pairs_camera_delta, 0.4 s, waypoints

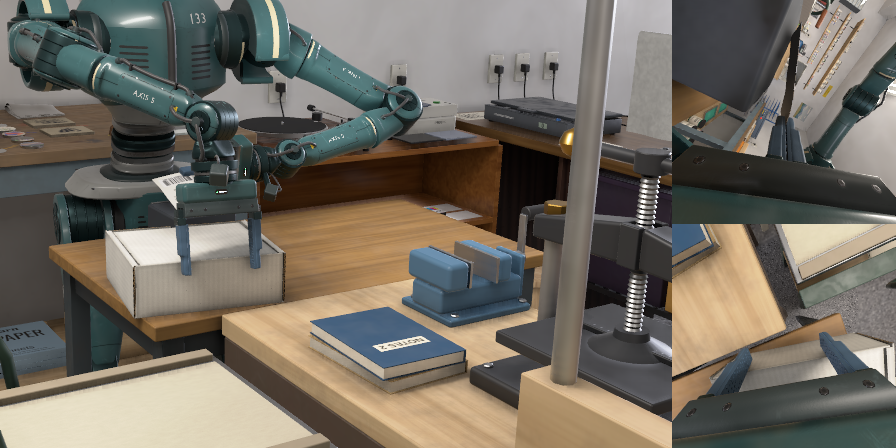R -169 58 1560, 6 100 7, -92 8 -39, 95. L -271 -91 1929, -85 16 -51, 13 -86 -49, 0. Base. Camera 561, 4 -96 -27

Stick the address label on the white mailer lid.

R: position x=+4 y=-18 z=-8 rotation rx=-0.1 ry=+0.9 rz=+0.3 grip=-10 | L: position x=+6 y=-20 z=-18 rotation rx=-2.6 ry=+1.5 rz=-2.5
